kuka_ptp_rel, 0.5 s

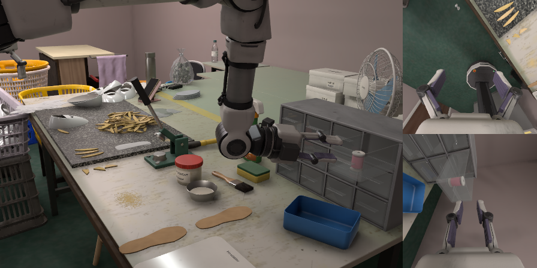R joints 106 47 98 -155 -83 85, 485 -714 236, 34 -93 -15, -6 -18 98, 30. L joints 121 0 68 0 -52 0, 680 246 310, 0 0 -100, 0 -100 0, 96. Torso joints 756. Camera -308 -615 525, 92 22 -32, 23 -97 1

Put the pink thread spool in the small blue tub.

R: PTP_REL {A1 16.52, A2 7.37, A3 0.49, A4 10.66, A5 13.85, A6 -8.99}
R: GRIP(33.0)
L: PTP_REL {A1 -0.05, A2 0.04, A3 -0.07, A4 -0.02, A5 -0.03, A6 -0.02}
